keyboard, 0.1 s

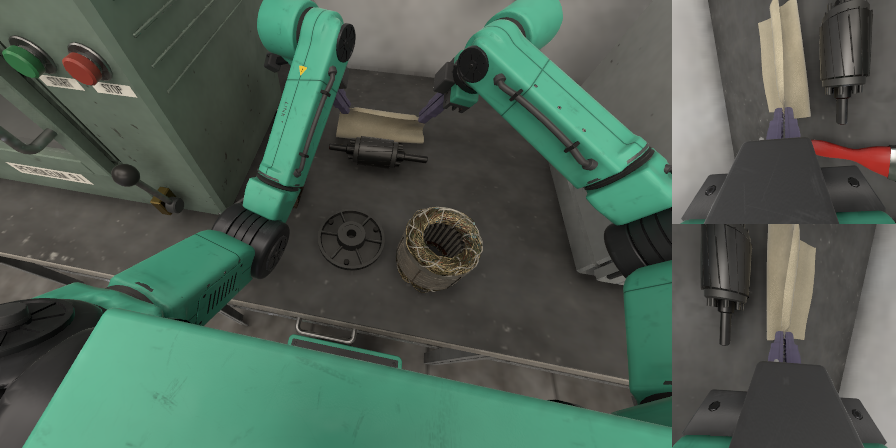R 185 375 474, -20 88 43, 14 -40 90, 2. L 18 372 500, 35 83 43, -15 50 -85, 2. Camera 456, 0 87 49, 100 0 0

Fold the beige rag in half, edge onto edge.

R> d1 f4 w4 i1 z2 L> d1 f4 w5 z3
